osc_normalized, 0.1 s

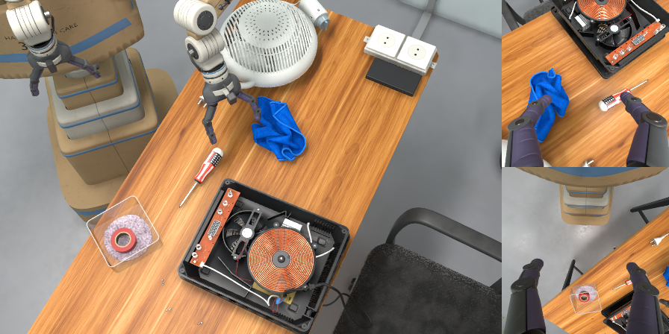R 284 5 261, 0 0 -100, 0 100 0, 126, tips 0 -74 146, 0 74 147. L 466 358 146, 49 9 -87, 22 -98 2, 108, tips 0 63 146, 0 -61 147. Camera 1157 239 1488, -39 8 -92, 30 95 -4

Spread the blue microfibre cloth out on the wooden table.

[0.000, 0.000, 0.000, 0.000, 0.000, 0.000, -1.00, 0.000, 0.000, 0.000, 0.000, 0.000, 0.000, -0.060, 0.150, -0.002, 0.001, 0.008, 0.081, -0.83, 0.000, 0.000, 0.000, 0.000, -0.007, 0.000]
